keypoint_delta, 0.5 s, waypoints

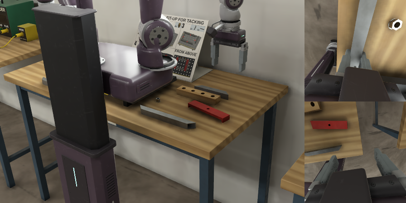R 234 485 1256, -1 100 -1, 77 0 -64, 94. L -484 724 1709, 0 100 1, 66 0 75, 25. Base. Camera 1603, -2 44 90, 100 5 0

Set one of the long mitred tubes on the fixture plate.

R500500500 L499468501485500481517500519
